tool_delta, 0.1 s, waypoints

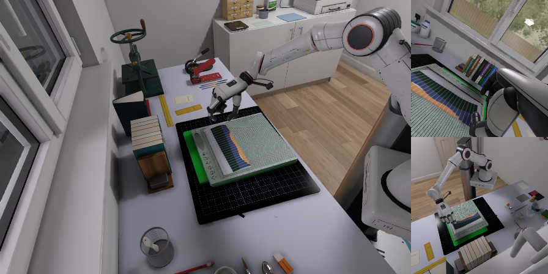R 20 633 780, -27 94 -19, -89 -33 -33, 33, tips 22 28 160, 22 104 162, 9 62 106, -14 57 94, -31 55 84. Camera 731, -5 68 73, 100 8 0

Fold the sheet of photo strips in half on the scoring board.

R484505537505499501499t500499500i500500500m500499500r500500499l500500500
